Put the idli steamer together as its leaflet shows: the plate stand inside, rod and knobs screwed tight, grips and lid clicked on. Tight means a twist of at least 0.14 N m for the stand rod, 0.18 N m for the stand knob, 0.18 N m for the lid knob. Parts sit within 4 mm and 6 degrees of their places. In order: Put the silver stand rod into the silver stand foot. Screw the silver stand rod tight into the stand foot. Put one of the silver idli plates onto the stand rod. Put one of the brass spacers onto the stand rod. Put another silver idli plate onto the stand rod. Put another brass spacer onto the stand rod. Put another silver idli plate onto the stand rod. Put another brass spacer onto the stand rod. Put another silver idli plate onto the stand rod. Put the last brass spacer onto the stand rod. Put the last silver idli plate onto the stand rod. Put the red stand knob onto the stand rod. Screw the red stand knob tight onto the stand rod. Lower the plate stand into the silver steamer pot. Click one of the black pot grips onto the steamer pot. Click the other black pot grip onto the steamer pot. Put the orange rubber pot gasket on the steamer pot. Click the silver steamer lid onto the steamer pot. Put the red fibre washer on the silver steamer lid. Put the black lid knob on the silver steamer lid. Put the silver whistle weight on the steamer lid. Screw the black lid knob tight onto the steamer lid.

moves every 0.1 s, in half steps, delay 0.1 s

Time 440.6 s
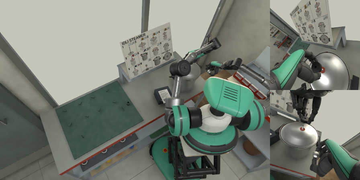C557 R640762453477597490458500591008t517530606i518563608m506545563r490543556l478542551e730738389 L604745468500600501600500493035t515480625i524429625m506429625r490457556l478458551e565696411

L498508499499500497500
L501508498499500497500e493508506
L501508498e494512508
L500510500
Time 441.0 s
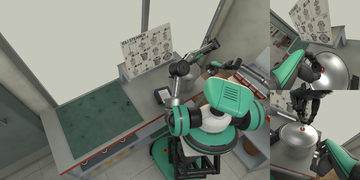C557 R639762453477597490458500591008t517530606i518563608m506545563r490543556l478542551e730738389 L604747468501600500600499493035t515480625i524429625m506429625r490457556l478458551e564697411

L500510500
L500510500
hold
L500502500
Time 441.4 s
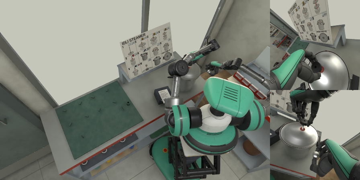C557 R639762453477597490458500591008t517530606i518563608m506545563r490543556l478542551e730738389 L604749468502600500600498493035t515480625i524429625m506429625r490457556l478458551e563699412

hold
hold
hold
L500508500t501486497i499507499m500507498r500501501l501501501
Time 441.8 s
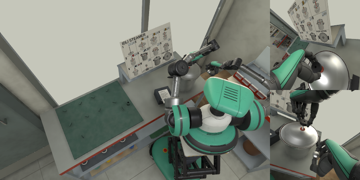C557 R639762453477597490458500591008t517530606i518563608m506545563r490543556l478542551e730738389 L604749468502600500600498493035t515480625i524429625m506429625r490457556l478458551e563699412

L500516500t502477494i499512497m500511496e494516508
L500522500t502474493i499513497m500513496e493520510
L500522500i498514497r500499499l500499499e493520510
L501522498t503474493m500514496
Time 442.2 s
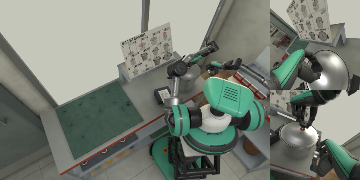C557 R639762453477597490458500591008t517530606i518563608m506545563r490543556l478542551e730738389 L604753468502600500600498493033t515478624i524430625m506429625r490458557l478459552e562701413

L500518500500506500500t503476494i498512497m500513496
L502512501500544500500t503478494i499511497m499512496e471478491
L502504501500584500500t503479495m499511497e441462484
L502504501500604500500
